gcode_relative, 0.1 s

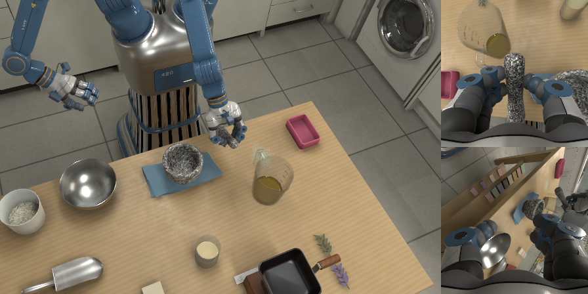R 358 -368 202, 36 64 -68, 35 59 73, 50, tips 0 -37 116, 15 35 118, -15 36 117. L 629 0 198, 54 15 -83, 7 -99 -13, 20, tips 0 22 115, 15 -20 117, -15 -21 117. Camera 1215 -389 1238, -46 28 -84, 40 91 9

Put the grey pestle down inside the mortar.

T1 G91 G1 X0.0 Y0.0 Z0.0 A0.0 B0.0 C0.0 S50.2
T2 G91 G1 X0.4 Y-21.1 Z7.3 A-0.5 B-2.9 C-0.2 S5.6
